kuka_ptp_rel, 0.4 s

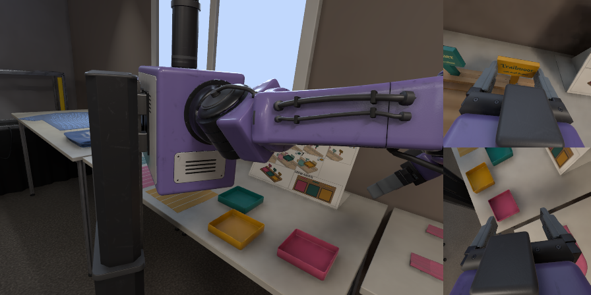R joints 129 70 45 98 -12 -88 -61, 470 -278 246, -11 63 -77, 99 17 0, 94. L joints 87 115 45 129 -55 54 -72, 386 517 97, 85 40 -34, 43 -90 0, 79. Torso joints 783. Base. Camera -112 -601 473, 40 87 -29, 92 -40 8

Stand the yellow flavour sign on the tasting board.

R: PTP_REL {A1 -0.26, A2 -0.61, A3 0.09, A4 -0.31, A5 0.18, A6 0.22, A7 -0.03}
L: PTP_REL {A1 0.55, A2 -1.43, A3 -1.25, A4 -1.47, A5 -0.77, A6 0.52, A7 1.26}
L: GRIP(70.0)
